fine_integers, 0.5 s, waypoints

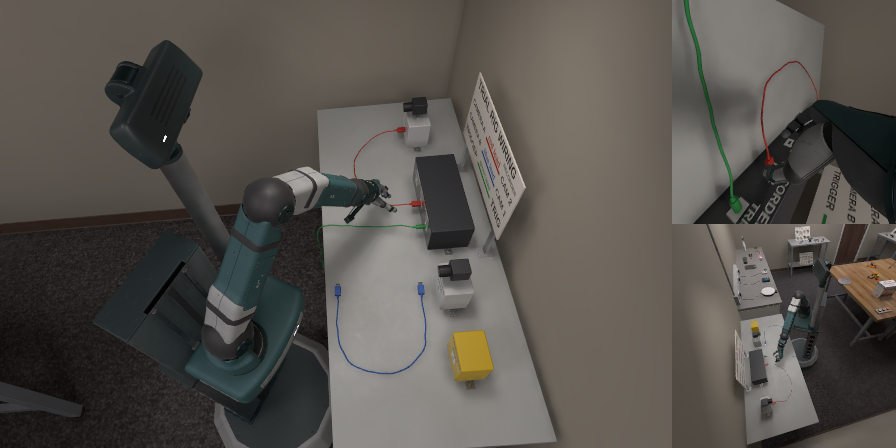R 222 594 963, 63 26 -73, -57 79 -21, 34, tips 15 13 124, 15 81 126, 7 43 74. Base. Camera 460 -133 2024, -28 46 -84, 90 44 -6
22231,59422,96290,-8294,22417,376,3360,1512,1334,12414,1548,8066,12569,661,4322,7361,0,0,0

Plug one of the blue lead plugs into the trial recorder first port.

18588,46128,97170,-15847,21568,-7379,3350,1530,1333,12417,1550,8101,12516,662,4322,7373,3,0,-4
